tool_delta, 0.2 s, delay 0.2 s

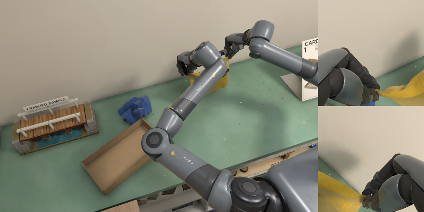R 267 765 909, -9 99 7, -46 -10 88, 0, tips 16 39 124, 24 52 125, 6 50 125, -13 48 121. L 75 755 803, -5 100 8, 51 9 -85, 0, tips 15 -41 124, 24 -52 125, 6 -48 125, -13 -47 121. Camera 1027, -5 77 63, 100 7 0

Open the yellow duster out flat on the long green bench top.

R500504494502496496500t503519493i499488495m500493496r500500500 L501499505499501501500t503482493i499512495m500505497r500500500
